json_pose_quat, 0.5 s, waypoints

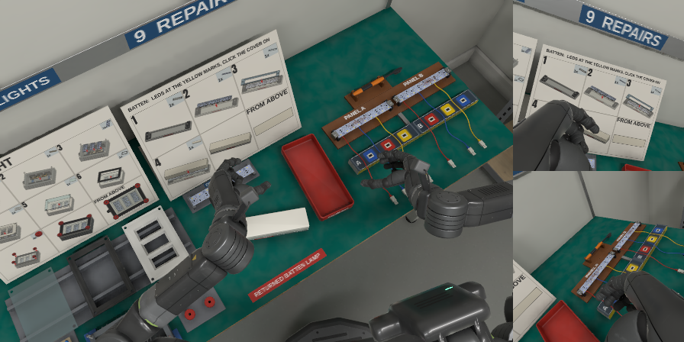R 479 -67 206, 43 63 -65, 69 -69 -20, 73, tips 15 3 125, 21 90 126, 4 91 125, -12 92 122, -27 93 108. L 497 216 260, 48 -66 -58, -79 -61 3, 46, tips 15 -4 125, 15 -88 126, 6 -44 74, -10 -40 66, -22 -39 60. Base. Camera 87 279 1191, 40 -8 -91, -18 -98 0
{"right": {"position": [0.479, -0.067, 0.206], "rotation": [0.243, -0.854, -0.308, -0.342], "gripper": 0.073, "thumb": [0.015, 0.003, 0.125], "index": [0.021, 0.090, 0.126], "middle": [0.004, 0.091, 0.125], "ring": [-0.012, 0.092, 0.122], "little": [-0.027, 0.093, 0.108]}, "left": {"position": [0.497, 0.216, 0.260], "rotation": [0.215, 0.802, -0.386, 0.403], "gripper": 0.046, "thumb": [0.015, -0.004, 0.125], "index": [0.015, -0.088, 0.126], "middle": [0.006, -0.044, 0.074], "ring": [-0.010, -0.040, 0.066], "little": [-0.022, -0.039, 0.060]}, "base": [0.000, 0.000, 0.000]}

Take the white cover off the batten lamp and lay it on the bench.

{"right": {"position": [0.450, 0.127, 0.155], "rotation": [0.286, -0.733, -0.513, -0.344], "gripper": 0.072, "middle": [0.004, 0.090, 0.125], "ring": [-0.012, 0.091, 0.122], "little": [-0.027, 0.092, 0.108]}, "left": {"position": [0.467, 0.282, 0.184], "rotation": [0.278, 0.710, -0.542, 0.353], "gripper": 0.045, "thumb": [0.015, -0.005, 0.124], "index": [0.015, -0.088, 0.125], "little": [-0.021, -0.040, 0.059]}}
